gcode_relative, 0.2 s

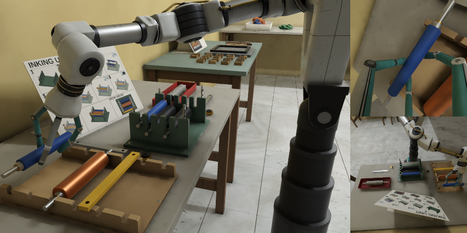R 691 249 86, 51 -3 -86, -86 6 -51, 48, tips 0 -12 199, 34 21 199, -34 20 199. Camera 179 836 457, 24 -90 -37, -97 -26 0

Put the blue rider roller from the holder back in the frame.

G91 G1 X-18.1 Y-6.5 Z22.0 A0.0 B0.0 C0.0 S33.0
